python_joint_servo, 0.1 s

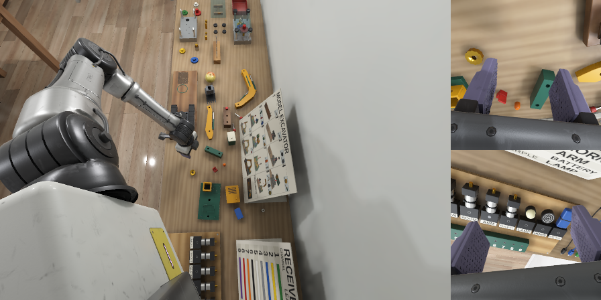R joints -57 2 0 142 0 -86 1, 60 -239 210, -2 -1 -100, 2 -100 1, 94. L joints 8 70 -71 106 37 -45 4, 211 416 97, 0 1 -100, 77 64 1, 61. Torso joints 614. Base. Head 61 69. Camera 187 49 937, 18 31 -93, 87 -49 0
right.servo_j([-1.003, 0.034, -0.005, 2.481, 0.003, -1.494, 0.015])
right.gripper.move(0.094)
left.servo_j([0.138, 1.218, -1.241, 1.848, 0.650, -0.789, 0.072])
left.gripper.move(0.061)
torso.move(0.614)
base.move(0.000, 0.000, 0.000)
head.move(1.058, 1.202)

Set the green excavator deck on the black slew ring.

right.servo_j([-1.003, 0.034, -0.004, 2.481, 0.005, -1.493, 0.015])
left.servo_j([0.079, 1.110, -1.200, 1.898, 0.534, -0.906, 0.331])
head.move(1.055, 1.201)
